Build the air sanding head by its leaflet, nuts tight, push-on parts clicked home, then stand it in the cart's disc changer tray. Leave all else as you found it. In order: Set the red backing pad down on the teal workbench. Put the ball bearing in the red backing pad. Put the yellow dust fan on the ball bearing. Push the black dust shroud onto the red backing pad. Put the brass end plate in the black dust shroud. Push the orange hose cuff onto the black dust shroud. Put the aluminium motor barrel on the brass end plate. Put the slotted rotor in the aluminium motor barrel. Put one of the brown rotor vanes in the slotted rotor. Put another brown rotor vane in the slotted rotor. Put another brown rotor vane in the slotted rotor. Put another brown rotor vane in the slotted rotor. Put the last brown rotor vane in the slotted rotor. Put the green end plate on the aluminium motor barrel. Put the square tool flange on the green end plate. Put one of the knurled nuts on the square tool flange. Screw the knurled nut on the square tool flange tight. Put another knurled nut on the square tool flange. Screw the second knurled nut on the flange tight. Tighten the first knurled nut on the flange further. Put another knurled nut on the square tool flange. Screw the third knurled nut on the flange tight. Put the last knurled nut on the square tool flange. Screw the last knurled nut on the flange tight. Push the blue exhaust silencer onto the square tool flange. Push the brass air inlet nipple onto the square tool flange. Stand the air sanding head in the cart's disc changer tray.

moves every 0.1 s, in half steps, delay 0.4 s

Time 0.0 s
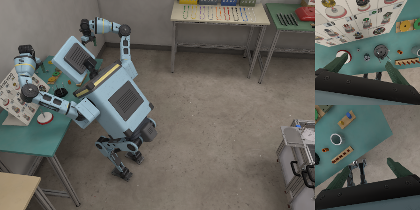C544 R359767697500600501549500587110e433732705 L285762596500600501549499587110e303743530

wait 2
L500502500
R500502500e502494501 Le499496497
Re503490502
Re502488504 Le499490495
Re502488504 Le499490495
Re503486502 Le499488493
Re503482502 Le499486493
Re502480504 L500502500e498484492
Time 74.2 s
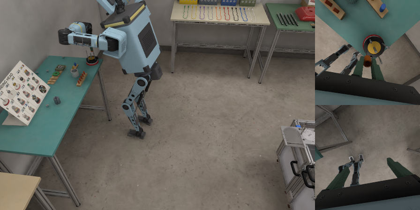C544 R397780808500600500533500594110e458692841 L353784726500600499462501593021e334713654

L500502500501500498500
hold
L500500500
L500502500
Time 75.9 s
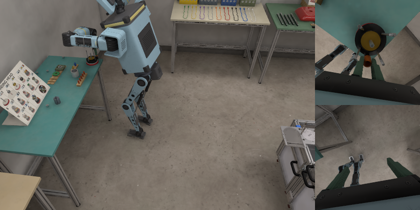C544 R397780808500600500533500594110e458692841 L356801731500600500466500594021e335724661

L499512502
L500510500e500498504
L500510500
L500510500
L500510500
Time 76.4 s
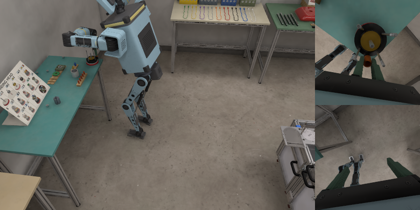C544 R397780808500600500533500594110e458692841 L356803731500600500466500594021e335725661

L498510499
L499508502
L499502502
hold
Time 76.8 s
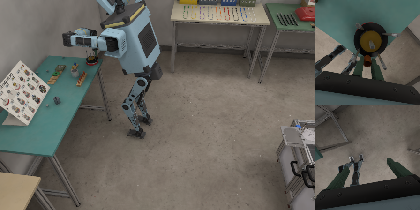C544 R397780807500600500533500594110e458692841 L356804731500600500466500594021e335725662

hold
L500504500
L500508500
L500512500
L500516500
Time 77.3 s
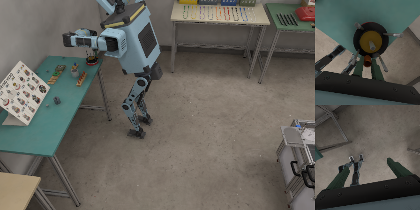C544 R397780808500600500533500594110e458692841 L356805731500600500466500594021e335726662

L500520500
L500524500
hold
hold
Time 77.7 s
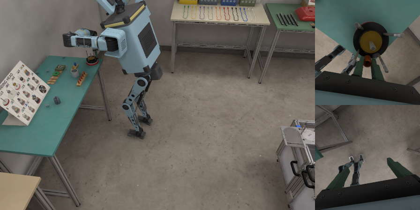C544 R397780807500600500533500594110e458692841 L356806731500600500466500594021e335726662

hold
L497508501
L498498499500500500510
L498496499500500500509
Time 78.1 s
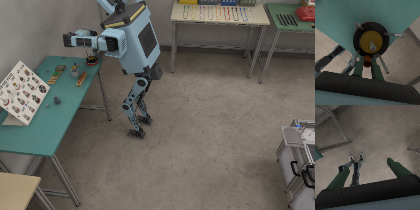C544 R397780807500600500533500594110e458692841 L356806731500600500466500594021e335726662

L500496500
hold
L502496501
L499478502
L499454502
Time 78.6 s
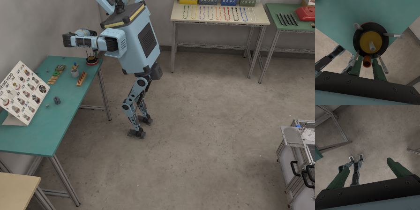C544 R397780808500600500533500594110e458693841 L356806731500600500466500594030e335726662

L500428500
L499414495
L481422473
L463444447
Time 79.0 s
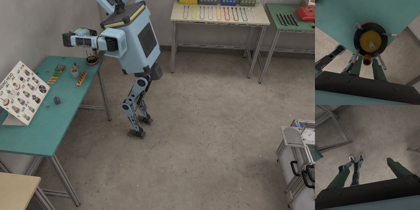C544 R397780808500600500533500594110e458692841 L356801731500600500466500594030e334723661

L448472426e495476416
L440496415498498499500
L438508412
L438512412499498502540
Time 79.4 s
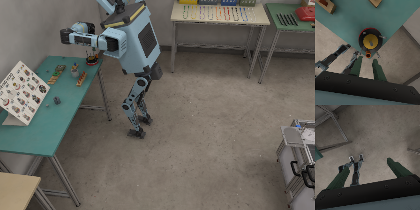C544 R397780808500600500533500594110e458692841 L352785726500600501466499594030e334715653

L439522413499500502540
L441532414498500499540
L444542417498500499527e518518428
L443548422e519518437
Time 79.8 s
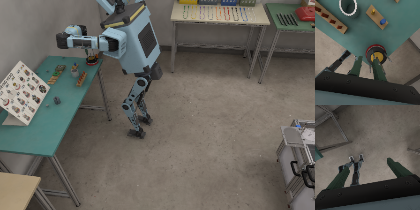C544 R397780808500600500533500594110e458693841 L340785707500600500465500594034e334714632

L447548428e519520442
L453548432500498500500e518522453
L462538446
L472526461
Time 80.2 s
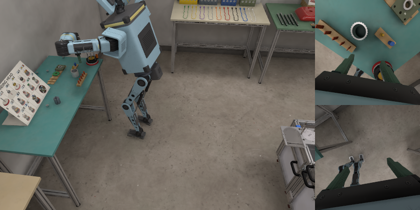C544 R397780808500600500533500594110e458692841 L327793689500600500465500594076e338718616

L487514479
L495504493
hold
hold
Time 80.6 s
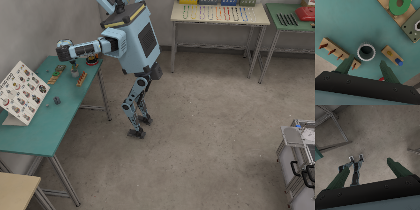C544 R397780807500600500533500594110e458692841 L319802676500600500465500594076e342722608

L499520502
L498540503
L498546503
L499538502
L500522500
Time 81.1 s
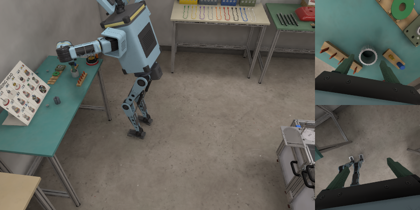C544 R397780808500600500533500594110e458692841 L319804676500600500464500593076e342723608

L500508500
hold
L500500500500500500460
L500500500500500500460
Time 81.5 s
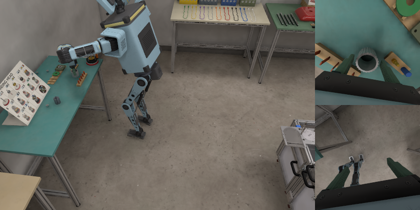C544 R397780808500600500533500594110e458692841 L318812676500600500465500593076e341727609

L500500500500500500460
L500500500500500500490
L500500500500500500490
L500500500500500500490
hold
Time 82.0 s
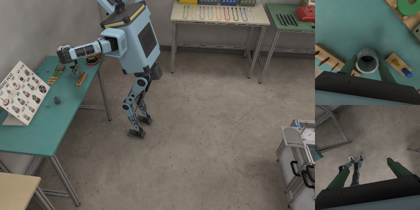C544 R397780808500600500533500594110e458692841 L318812676500600500464500593059e341727610

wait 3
L501480503
L504458509
L513442526e495470509
L525438542500498500500e490468522
L532436557e486468536
L536434566
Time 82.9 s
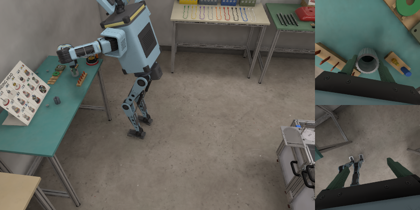C544 R397780808500600500533500594110e458692841 L318808677500600500465500593059e341725609

L538434570
L538440567
L539444573500498500500
L542452577
